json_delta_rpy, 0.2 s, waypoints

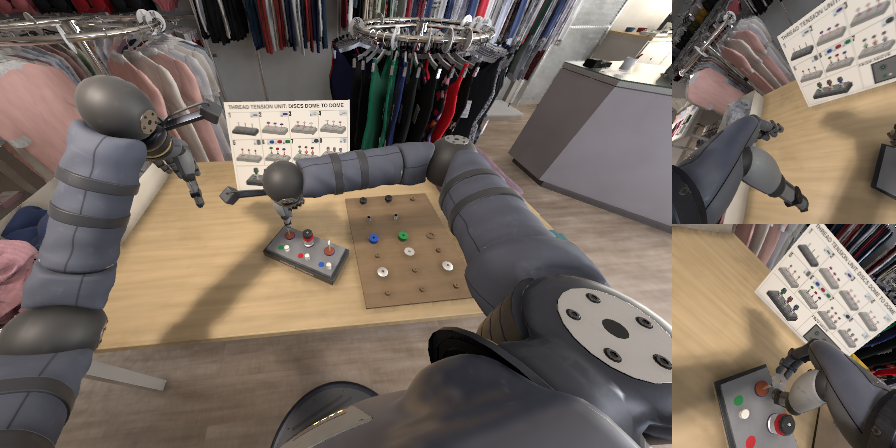R 549 -118 107, 0 0 -100, 97 -25 0, 21, tips 15 29 124, 24 65 125, 7 64 125, -10 42 57, -22 41 52. L 609 47 237, 0 0 -100, -100 0 0, 96, tips 15 12 123, 21 -106 124, 4 -106 125, -13 -107 122, -28 -104 102. Base. Camera 120 -37 543, 59 -32 -74, -47 -88 0

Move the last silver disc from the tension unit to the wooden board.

{"right": {"position": {"x": -8.4, "y": -16.9, "z": 8.0}, "grip": 0.06, "thumb": {"thumb_x": 1.0, "thumb_y": 5.0, "thumb_z": -1.5}, "index": {"index_x": -0.8, "index_y": -2.2, "index_z": -1.2}, "middle": {"middle_x": -0.1, "middle_y": -3.7, "middle_z": -1.2}, "ring": {"ring_x": 0.0, "ring_y": 0.0, "ring_z": 1.0}, "little": {"little_x": 0.3, "little_y": 0.0, "little_z": 0.1}}, "left": {"position": {"x": -0.2, "y": -0.2, "z": 0.1}}}
